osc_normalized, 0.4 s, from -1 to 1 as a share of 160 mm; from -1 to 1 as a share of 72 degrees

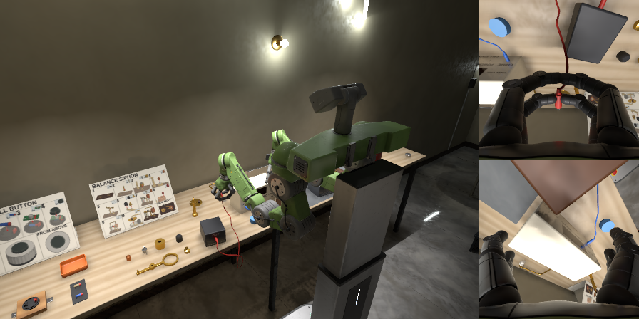R 571 -108 206, 9 11 -99, -73 68 1, 126, tips 18 -84 140, 18 84 141, -18 84 141, -18 -84 140. L 516 252 212, 26 0 -97, 0 100 0, 0, tips 18 6 129, 18 -3 129, -18 -10 129, -18 10 129. Base. Camera -627 841 1085, 76 -46 -45, -52 -85 -1

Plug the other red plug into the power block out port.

[0.337, 0.357, -0.038, -0.091, 0.034, 0.453, -1.00, 0.000, 0.000, 0.000, 0.000, 0.000, 0.000, 0.000, 0.000, 0.000, 0.000, 0.000, 0.000, 0.000, 0.002, 0.000, 0.000, 0.000, 0.000, 0.99, 0.000, 0.000, 0.000, 0.000, 0.000, 0.000, 0.000, 0.000, 0.000, 0.000, 0.000, 0.000, 0.000, 0.000, 0.000]
